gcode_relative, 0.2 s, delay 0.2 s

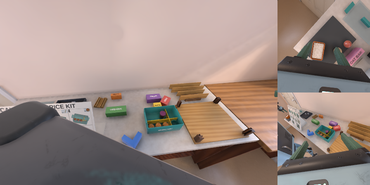R 391 -295 1245, 23 83 -50, 97 -26 1, 110. L -81 890 997, 19 38 -91, 85 -53 -5, 74. Base. Camera 92 30 1445, 68 26 -68, 36 -93 0

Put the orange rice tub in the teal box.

T2 G91 G1 X-2.9 Y-0.7 Z-9.5 A-0.1 B-0.2 C0.2 S73.8
